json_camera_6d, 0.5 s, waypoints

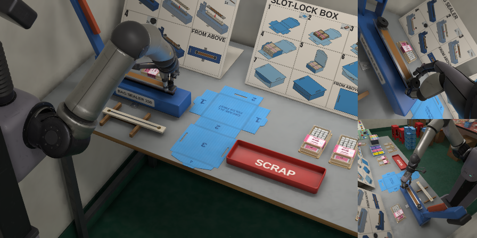R -34 -110 1842, 2 75 66, 20 -65 74, 35, tips 13 15 104, 20 63 105, 6 63 105, -8 34 55. Camera 1239, -3 -75 -67
{"arm": {"position": [-0.034, -0.110, 1.842], "rotation": [-0.980, -0.116, 0.160, 0.197, -0.646, 0.738], "gripper": 0.035, "thumb": [0.013, 0.015, 0.104], "index": [0.020, 0.063, 0.105], "middle": [0.006, 0.063, 0.105], "ring": [-0.008, 0.034, 0.055]}}

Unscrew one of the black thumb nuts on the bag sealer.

{"arm": {"position": [-0.029, -0.111, 1.840], "rotation": [-0.709, -0.452, 0.541, 0.704, -0.489, 0.515], "gripper": 0.036, "thumb": [0.013, 0.015, 0.104], "index": [0.020, 0.063, 0.105], "middle": [0.006, 0.064, 0.105], "ring": [-0.008, 0.034, 0.055]}}
